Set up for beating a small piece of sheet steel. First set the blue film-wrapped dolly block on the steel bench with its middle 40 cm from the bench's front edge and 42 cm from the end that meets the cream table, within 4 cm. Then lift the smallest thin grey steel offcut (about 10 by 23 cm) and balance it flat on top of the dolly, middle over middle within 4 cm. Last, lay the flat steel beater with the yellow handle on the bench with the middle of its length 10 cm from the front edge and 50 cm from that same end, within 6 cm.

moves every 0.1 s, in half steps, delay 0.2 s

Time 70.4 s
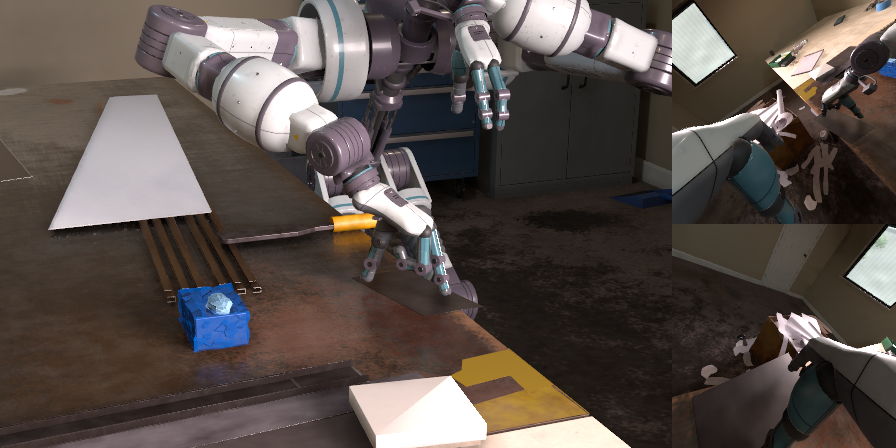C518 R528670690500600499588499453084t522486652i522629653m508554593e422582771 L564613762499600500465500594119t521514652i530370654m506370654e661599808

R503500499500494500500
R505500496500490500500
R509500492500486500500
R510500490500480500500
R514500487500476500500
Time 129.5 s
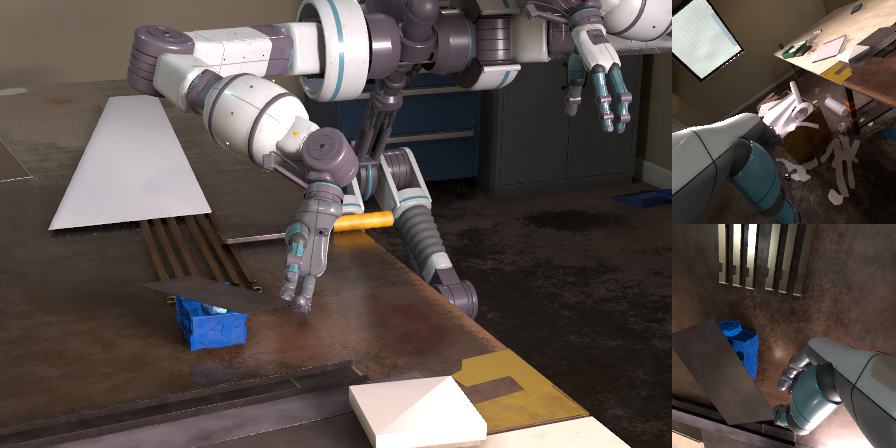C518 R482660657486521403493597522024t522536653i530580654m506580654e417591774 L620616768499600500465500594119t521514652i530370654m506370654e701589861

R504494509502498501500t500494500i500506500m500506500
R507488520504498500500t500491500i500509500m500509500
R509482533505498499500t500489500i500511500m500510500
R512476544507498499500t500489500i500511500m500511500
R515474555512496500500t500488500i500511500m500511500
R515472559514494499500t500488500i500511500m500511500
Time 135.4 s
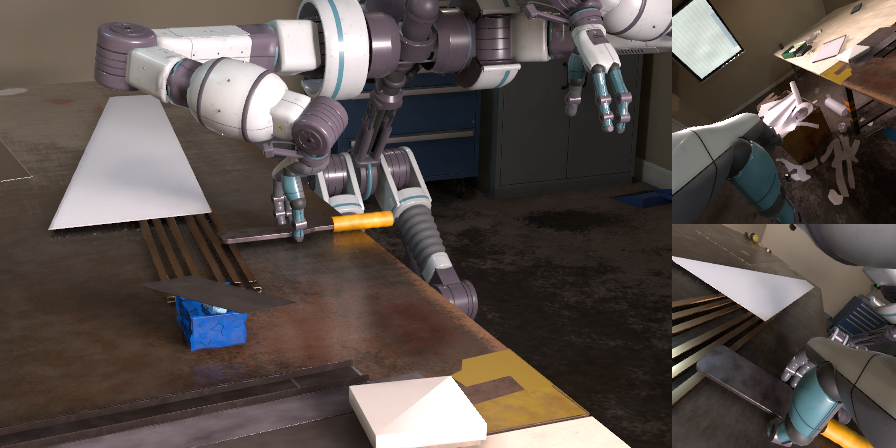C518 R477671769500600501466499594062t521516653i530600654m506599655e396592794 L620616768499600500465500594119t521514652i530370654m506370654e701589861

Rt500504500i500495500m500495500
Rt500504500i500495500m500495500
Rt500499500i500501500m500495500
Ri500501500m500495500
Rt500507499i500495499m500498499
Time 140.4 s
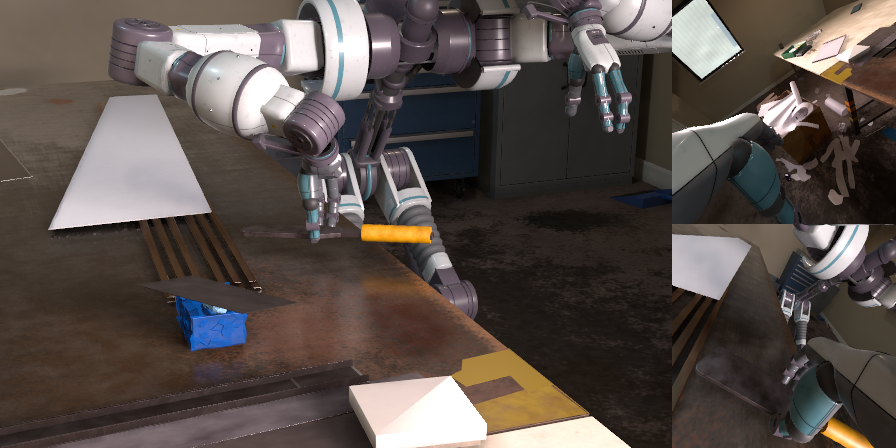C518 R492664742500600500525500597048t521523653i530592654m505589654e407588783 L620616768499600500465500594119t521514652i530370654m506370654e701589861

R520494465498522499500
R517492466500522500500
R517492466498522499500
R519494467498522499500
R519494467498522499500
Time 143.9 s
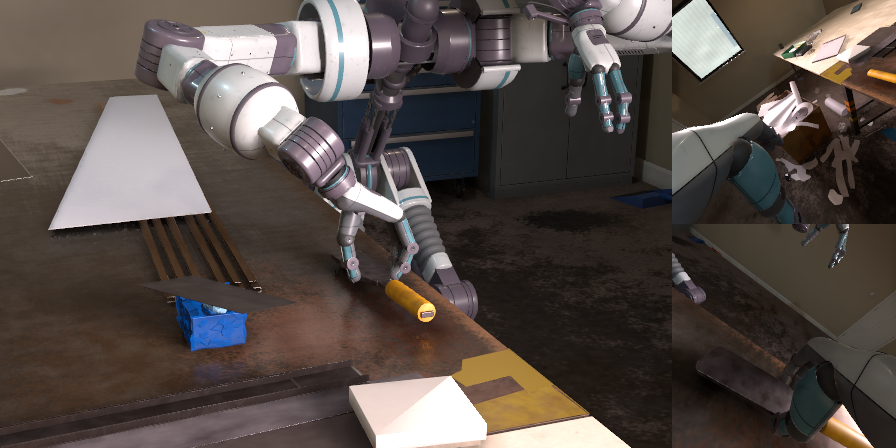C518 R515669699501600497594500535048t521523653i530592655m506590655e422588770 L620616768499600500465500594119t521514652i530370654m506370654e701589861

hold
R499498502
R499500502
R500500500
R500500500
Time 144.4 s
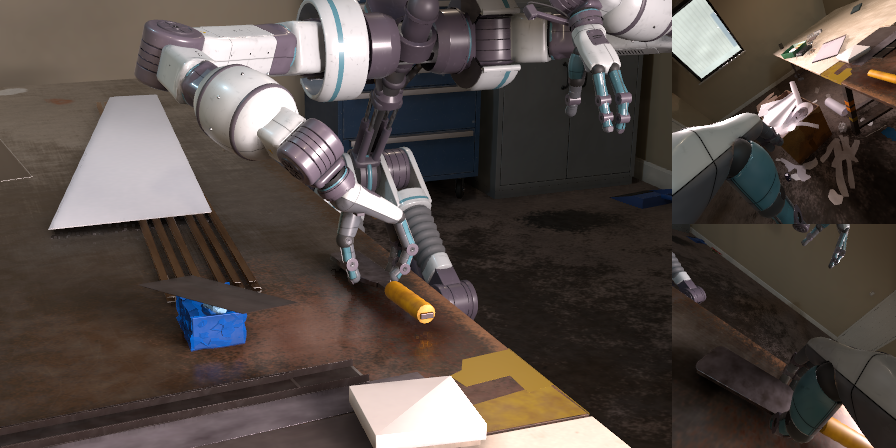C518 R515670699501600497594500535048t521523653i530592655m506590655e422588770 L620616768499600500465500594119t521514652i530370654m506370654e701589861

R500500500
R499500502
R501500503
R501500503
R501500503
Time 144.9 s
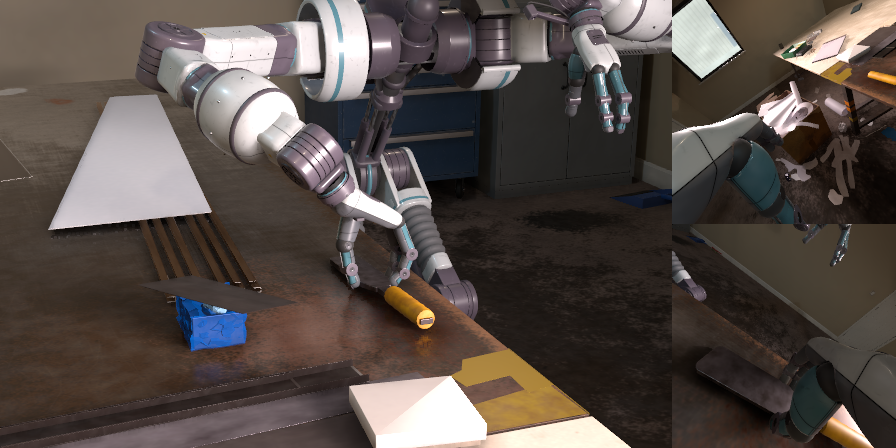C518 R515672699502600497594500535048t521523653i530592655m506590655e422589770 L620616768499600500465500594119t521514652i530370654m506370654e701589861

hold
R500502500
R500502500
R500494500
hold
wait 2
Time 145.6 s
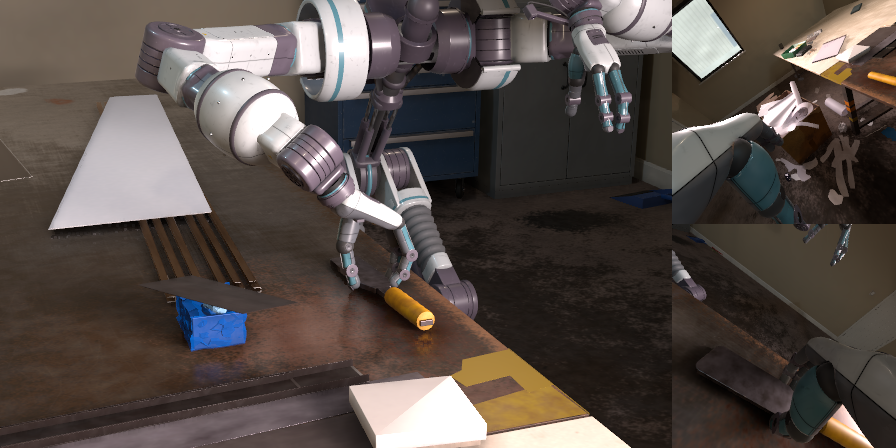C518 R515672699502600497594500535048t521523653i530592655m506590655e422589770 L620616768499600500465500594119t521514652i530370654m506370654e701589861

hold
hold
R499496502
R499498502
hold
R500500500
hold
hold
R500494500
Rt505538489i499474493m501487496
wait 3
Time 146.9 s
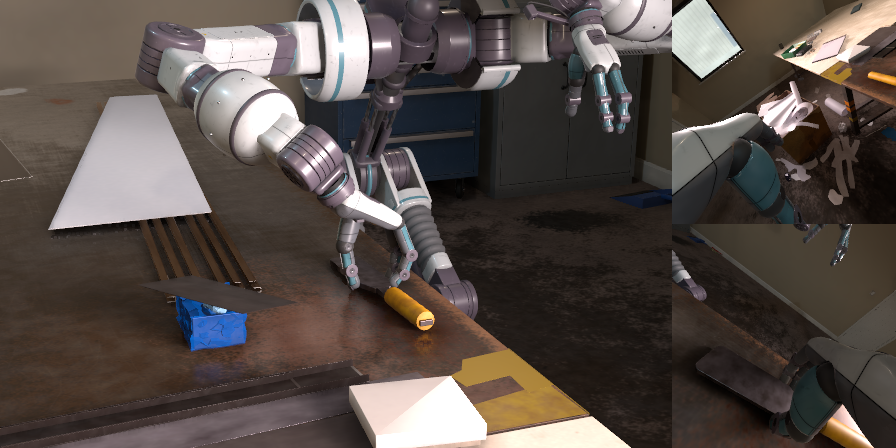C518 R515672699502600497594500535048t521523653i529592655m506590655e422589770 L620616768499600500465500594119t521514652i530370654m506370654e701589861

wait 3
R499498502t503527494i499482496m500491498
Rt501508499i500495499m500497499
Rt500499500i500501500m500501500
hold
R500500500i500501500m500501500
Rt501500500m500501500
Rt500497500i500503500m500503500
Rt500494500i500507500m500508500
Rt500491499i500510500m500510499
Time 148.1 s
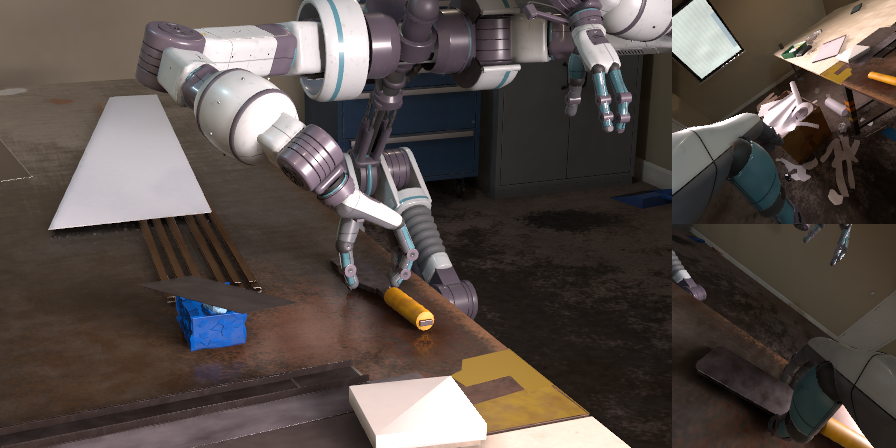C518 R515672699502600497594500535054t522520653i530595655m506593655e422589770 L620616768499600500465500594119t521514652i530370654m506370654e701589861

Rt500491500i500511500m500510499
Rt500492500i500510500m500509499
Ri500505500
Ri500501500
Ri500498500
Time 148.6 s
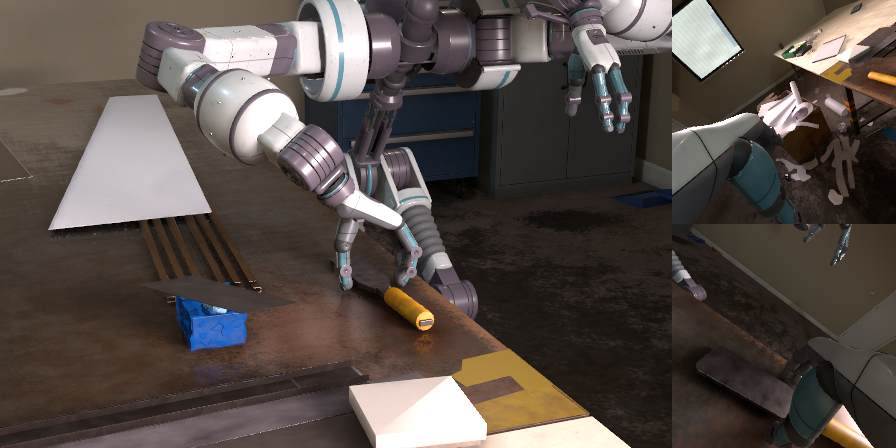C518 R515672699501600497594500535079t521508653i530610655m506607654e422589770 L620616768499600500465500594119t521514652i530370654m506370654e701589861

hold
Ri500499500
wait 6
R501494498t500498500i500502500m500503500
R501484498502500501500t500495500i500506500m500506500
R500466500503500502500t500491500i500509500m500509500
R500450500t500489500i500511500m500511500
R501436503503500502500t500489500i500511500m500511500
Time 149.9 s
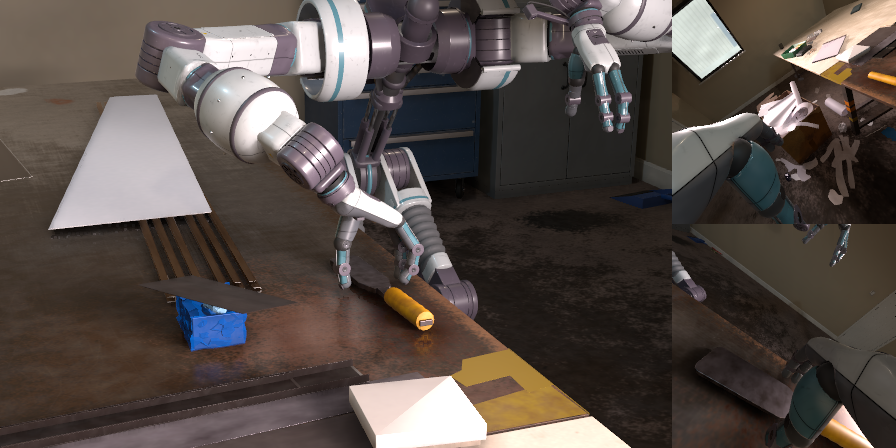C518 R515670699501600498594500535087t521504653i530612655m506612654e422588770 L620616768499600500465500594119t521514652i530370654m506370654e701589861

R500432509t500489499i500509500m500511500
R496440528t500491498i500507499m500510500
R489450547502500501500i500505499
R484456560
R484460565
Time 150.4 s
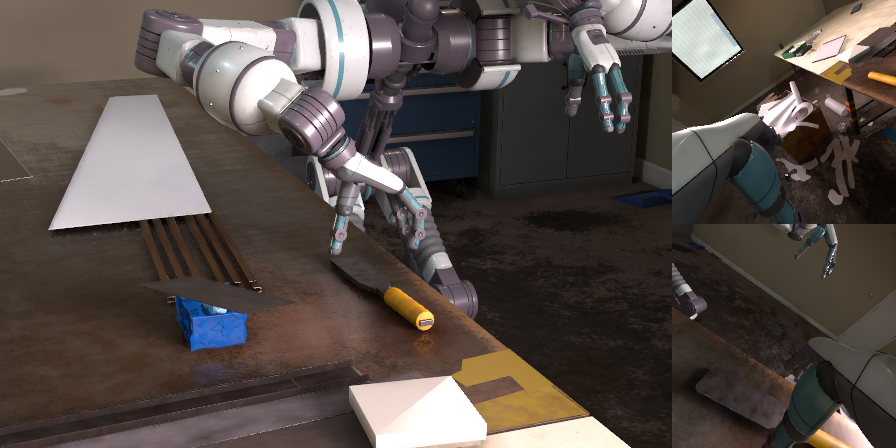C518 R514654703500600499594500535119t521488652i530627654m506629654e418582774 L620616768499600500465500594119t521514652i530370654m506370654e701589861

R485464567503500499500
R486464566
R485464567
R485464567
R486468561
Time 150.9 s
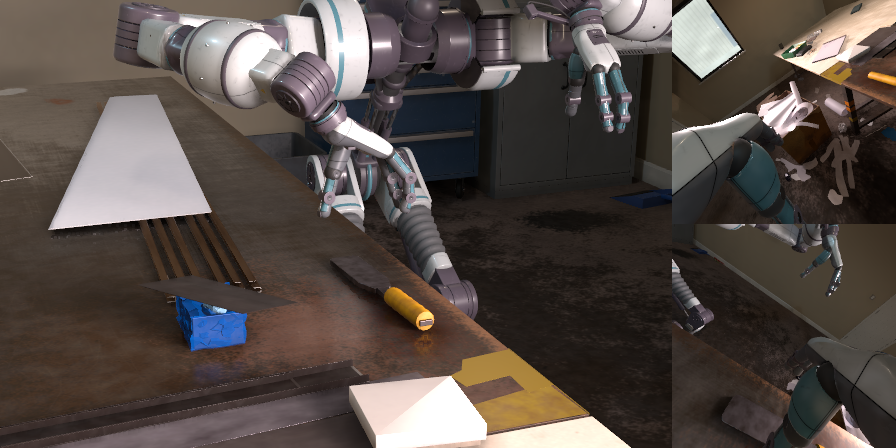C518 R510643720500600500594500535119t521486651i530630654m506630654e406580785 L620616768499600500465500594119t521514652i530370654m506370654e701589861

R488472553
R492480539
R495486525
R498494512
hold
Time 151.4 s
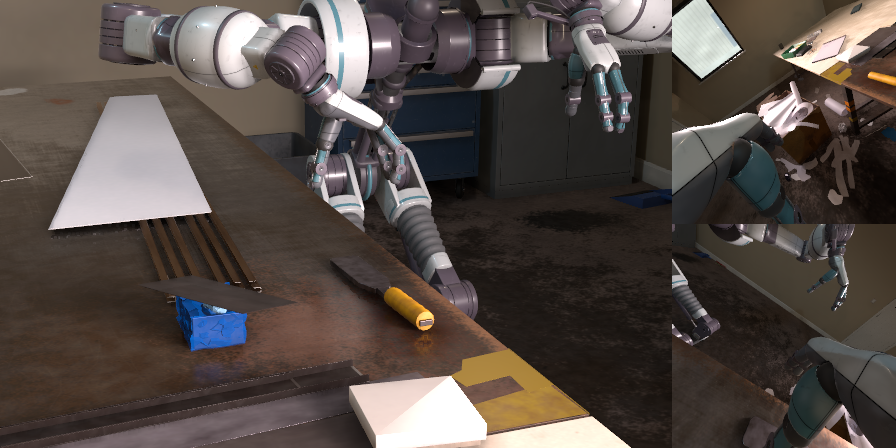C518 R507636734500600500594500535119t521486651i530630654m506630654e398581793 L620616769499600500465500594119t521514652i530370654m506370654e701589861

R500500500
hold
hold
hold
hold
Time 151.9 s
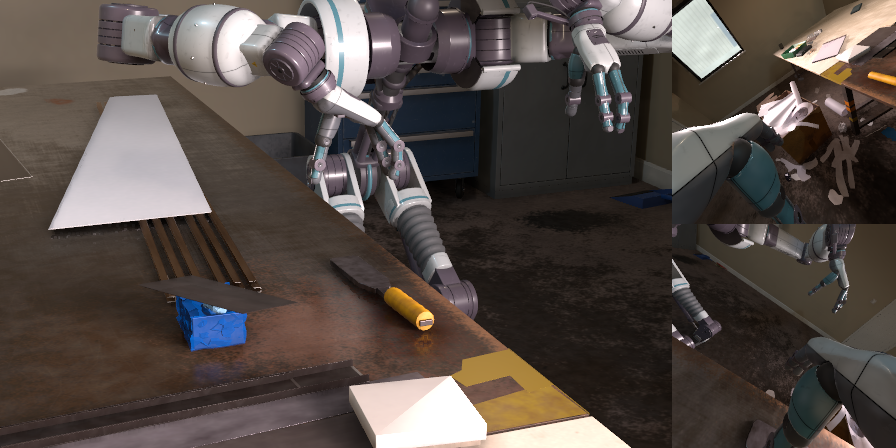C518 R507635735500600500594500535119t521486651i530630653m506630654e398581793 L620616768499600500465500594119t521514652i530370654m506370654e701589861

hold
hold
hold
hold
hold
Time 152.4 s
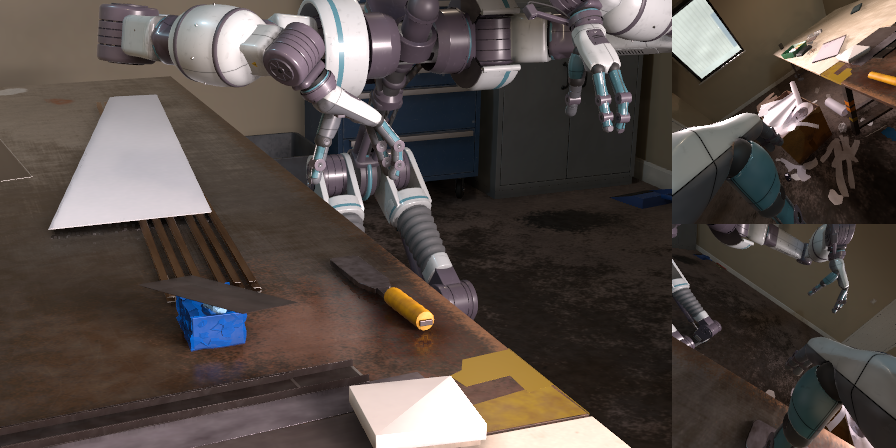C518 R507635735500600500594500535119t521486651i530630654m506630654e398581793 L620616768499600500465500594119t521514652i530370654m506370654e701589861

hold
hold
hold
hold
hold
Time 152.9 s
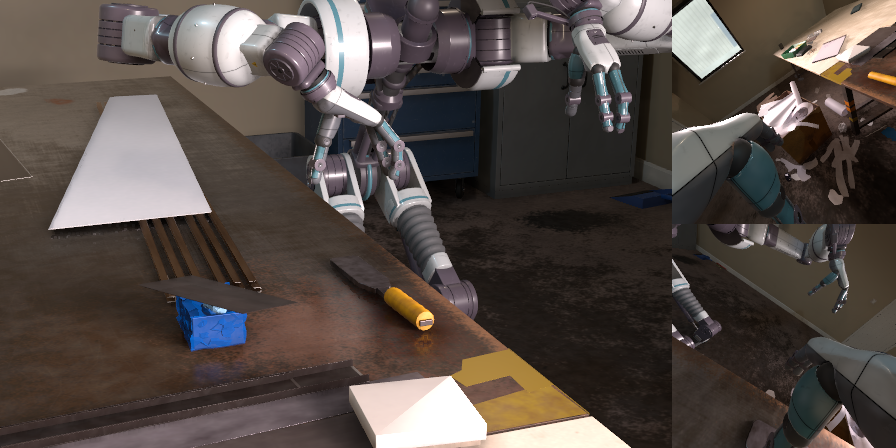C518 R507635735500600500594500535119t521486651i530630654m506630654e398581793 L620616768499600500465500594119t521514652i530370654m506370654e701589861

done
